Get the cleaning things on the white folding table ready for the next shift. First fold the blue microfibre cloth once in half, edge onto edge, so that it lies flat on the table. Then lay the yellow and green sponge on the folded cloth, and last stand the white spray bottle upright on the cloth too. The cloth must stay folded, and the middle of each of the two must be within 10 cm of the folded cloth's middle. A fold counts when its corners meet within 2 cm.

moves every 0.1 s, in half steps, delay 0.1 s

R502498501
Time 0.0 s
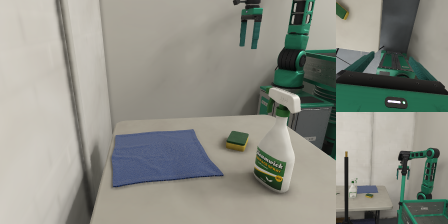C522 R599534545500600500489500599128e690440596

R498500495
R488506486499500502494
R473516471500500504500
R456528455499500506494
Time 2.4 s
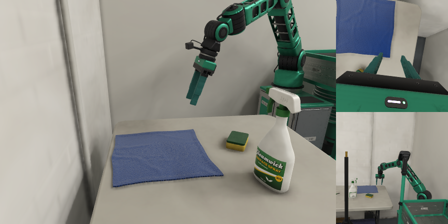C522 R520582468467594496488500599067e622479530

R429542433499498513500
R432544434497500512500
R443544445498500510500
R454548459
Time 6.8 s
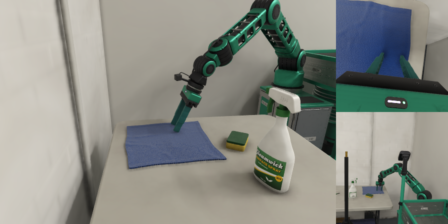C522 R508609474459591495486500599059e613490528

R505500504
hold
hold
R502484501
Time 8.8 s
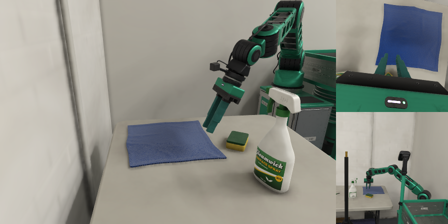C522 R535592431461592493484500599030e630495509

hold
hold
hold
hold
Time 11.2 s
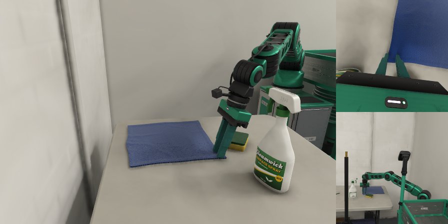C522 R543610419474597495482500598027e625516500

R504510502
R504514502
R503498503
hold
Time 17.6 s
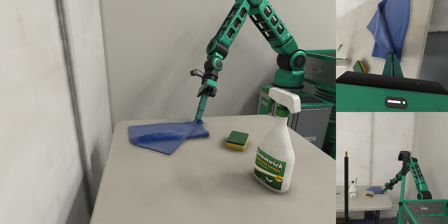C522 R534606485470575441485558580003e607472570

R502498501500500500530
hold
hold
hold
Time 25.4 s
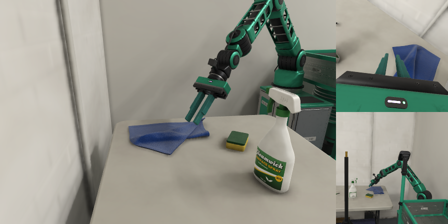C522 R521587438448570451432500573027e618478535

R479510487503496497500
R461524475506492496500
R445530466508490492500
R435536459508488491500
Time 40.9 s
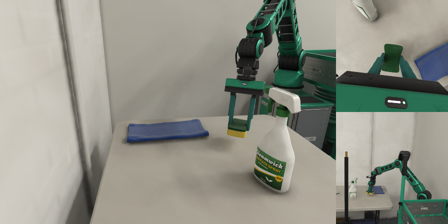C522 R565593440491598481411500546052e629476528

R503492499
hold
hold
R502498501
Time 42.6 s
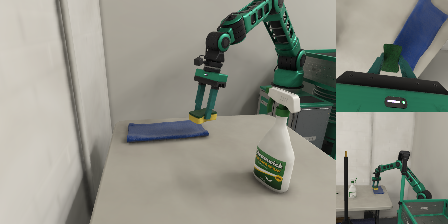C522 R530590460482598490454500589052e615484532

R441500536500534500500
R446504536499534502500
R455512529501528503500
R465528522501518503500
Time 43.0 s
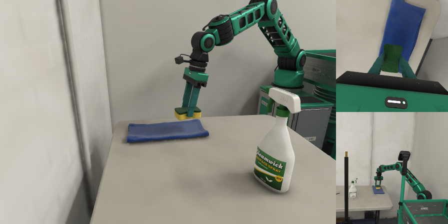C522 R517591468480598495477500597052e610490532

R478546517500508500500
R489552511
R497546503
R503534499
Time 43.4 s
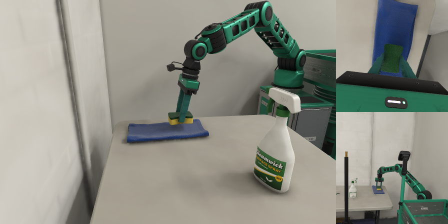C522 R512601471480598497483500599052e605496531

R504524500
R504514502500500500536
R504506502
hold
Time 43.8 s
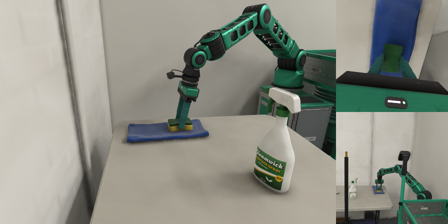C522 R512606471480598497483500598052e605497531

hold
hold
hold
hold
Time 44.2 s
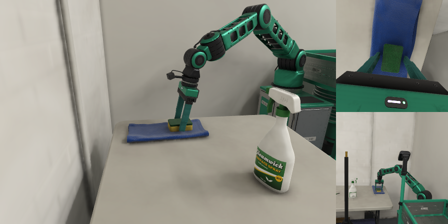C522 R512606471480598497483500598088e605497531

hold
R504484500
R504466500
R508442501
R513426499499500502504
R534422486498498506500
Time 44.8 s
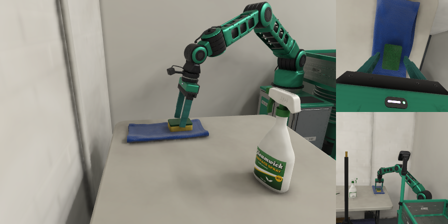C522 R513598471480598497483500599088e608492532

R557434474498498510513
R576454460496496516500
R586478452494494519517
R592488448493492521500
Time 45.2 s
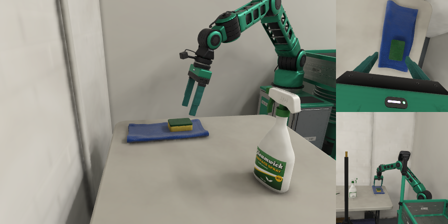C522 R525586464471596493480501598109e620478533

R597492446492492523509
R595494445493494521500
R590494441495494522508
R591494434495492522500
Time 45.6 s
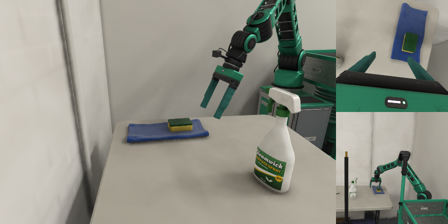C522 R545585452457589486475503597126e634470531

R585492432493492521500
R581494426493492521500
R576494424493494521500
R572494418493494521500
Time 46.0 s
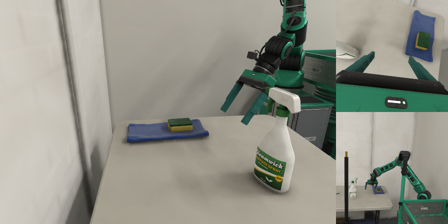C522 R563584437444580479469503595126e646470524

R567492413492494523500
R564492410492492523500
R562494409495492522500
R559492408493494521500
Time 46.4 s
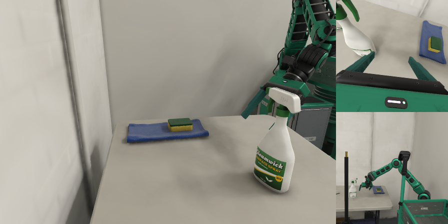C522 R577582418434569472463502593126e656476511

R560492404492494523500
R552492413493494521500
R548494423494494519500
R535494443495496513500
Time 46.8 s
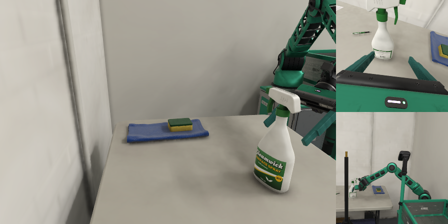C522 R589581399426558466459501591126e667488499

R525494463496496509500
R511494485
R509498495
hold
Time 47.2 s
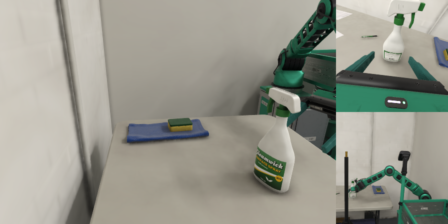C522 R593581392423553464457500590126e670491496

hold
R493504497
R483510495
R467518490
R458522486502498501500
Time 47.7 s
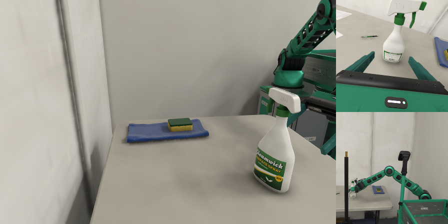C522 R590582391423553464457500590126e667493495

R452526484
R452524484
R456524481
R457522479
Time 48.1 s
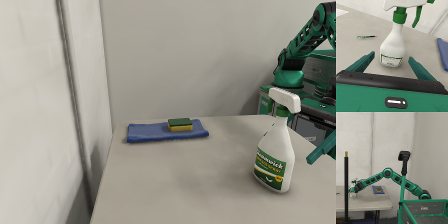C522 R580588387423553464457499590126e662501492

R458522480
R460522481
R470516483
R479510489
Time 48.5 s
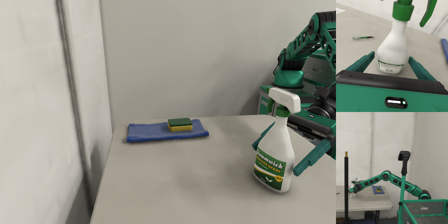C522 R571593383423553464457499590126e659508489

hold
R498500499
hold
R502500501500500500460
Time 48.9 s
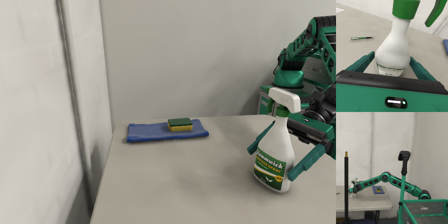C522 R568594382424553463457499590126e657511488

R504498502500500500460
R502498501500500500460
hold
R502498501500500500460
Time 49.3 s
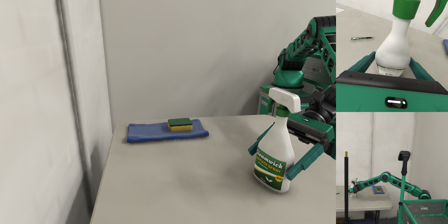C522 R568595382424553463457499590103e657511488

R504498502500500500490
R504496502500500500490
R502490501500500500490
R502480501
R502458501
R502440501
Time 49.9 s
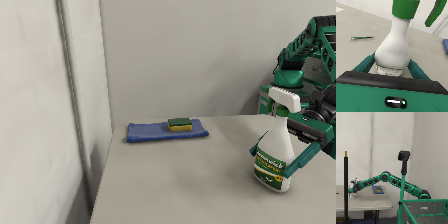C522 R568593382424553464456499590103e658509489

R504432502
R504434502497500501500
R504450502
R502470501
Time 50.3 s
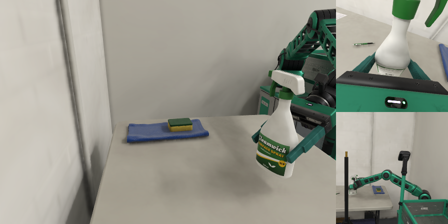C522 R568582382424553463456500590103e658504491

R502484501
R504490502
hold
hold
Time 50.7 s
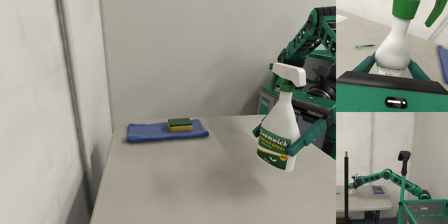C522 R568578382424553463456500590103e659502492

R497494507
R490494513
R476492525500502500500
R467492536500504500500
R450494551500506500500
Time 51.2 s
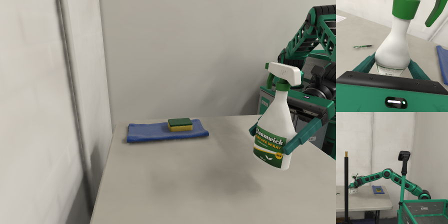C522 R564578385423553464457500590103e656499494

R439496561500506500500
R435492566500506500500
R434492570502506501500
R432494567502506501500
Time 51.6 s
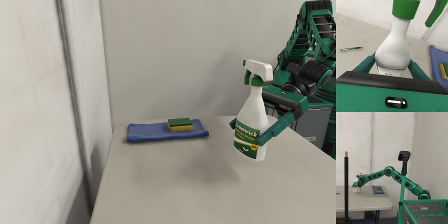C522 R552578396422553467461500592103e650495499

R432492567500508500500
R431492571500508500500
R432492567500506500500
R432492569500506500500
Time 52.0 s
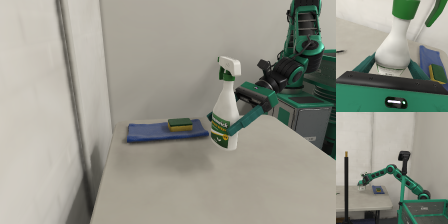C522 R535578412420553471466500594103e641490506

R434494568500506500500
R432490569499508502500
R432492567500508500500
R434492568500506500500
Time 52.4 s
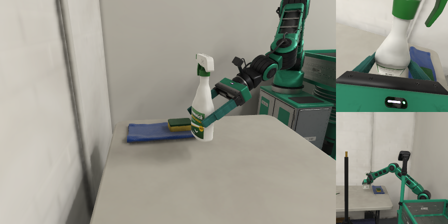C522 R519578427419553475471500596103e633488512

R434492568500506500500
R432494567500506500500
R432492567499506502500
R432492569499508502500
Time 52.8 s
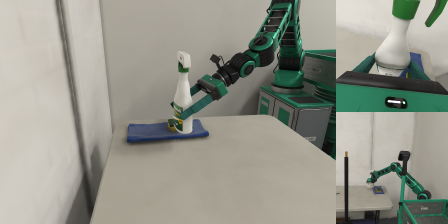C522 R506577439418554478474500597103e628487517

R434492570500508500500
R436494564502506501500
R434494568501506503500
R445502557499506502500
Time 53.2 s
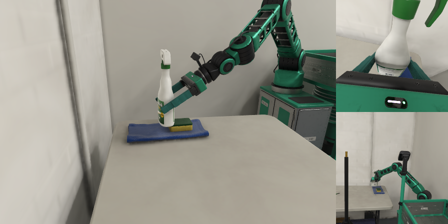C522 R489578456417553484480499598103e619489523

R456510548
R472528529500502500500
R485540520
R498542506
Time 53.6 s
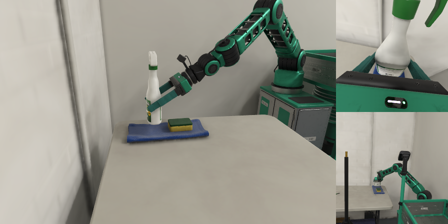C522 R480581464416553486483500598103e614492525

R503534503
R504526500
R504514500
R504510502
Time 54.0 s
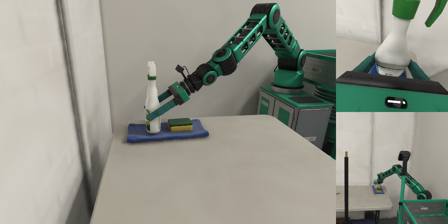C522 R479590465416553486483500599103e611497523

R504506502
R504502502
hold
hold
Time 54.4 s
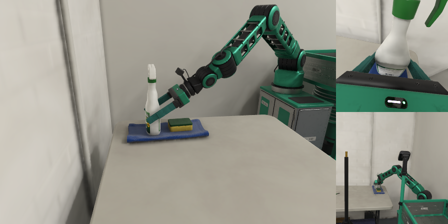C522 R479593465416553486483500599103e611498523

hold
R504494502
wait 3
R502498501500500500525
hold
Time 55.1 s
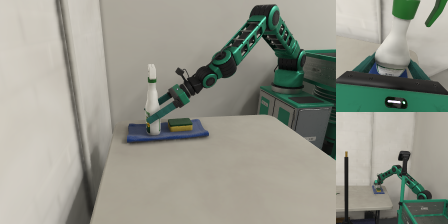C522 R479593465416553485483500599103e611498523

hold
hold
hold
R512498503
R523494503
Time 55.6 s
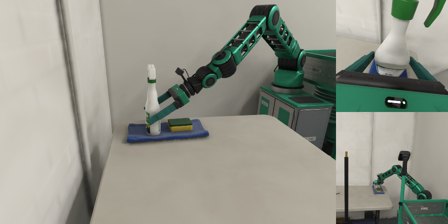C522 R479593465416553486483500599128e611498523

R539488506
R553482507
R563474510
R565474510
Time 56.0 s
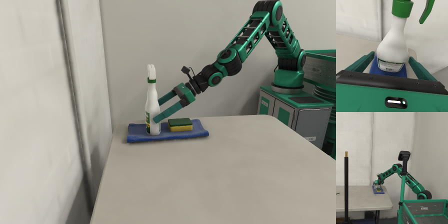C522 R488590466416553485483500598128e617489525

R564472512
R561472511
R567464511502502494500
R571458513503502488500
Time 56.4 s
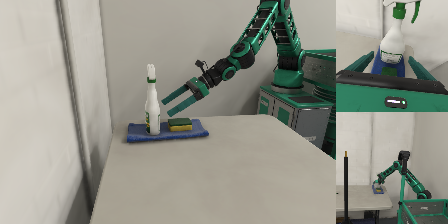C522 R500585468416553485482500598128e623482527

R573448512503500482500
R577442513503500477500
R575438512503500477500
R570442510505500478500
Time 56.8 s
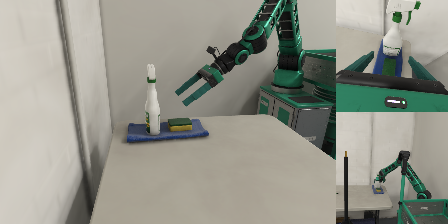C522 R517573471424564487483500598128e635465537

R553454509503500482500
R536470507503500488500
R518486503
hold
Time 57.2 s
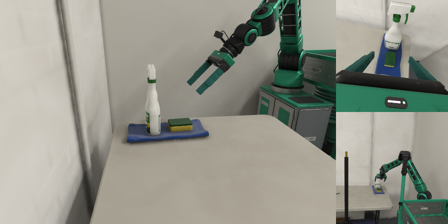C522 R527565473431572488482500598128e640460542

hold
hold
hold
hold
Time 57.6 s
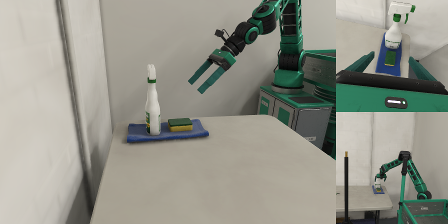C522 R527565473431572488483499598128e640460542

hold
hold
hold
hold
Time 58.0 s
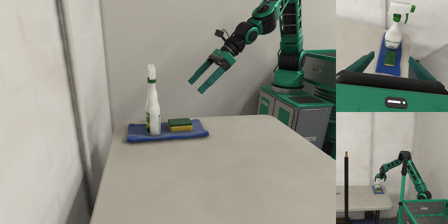C522 R527565473431572488483499598128e640460542

done
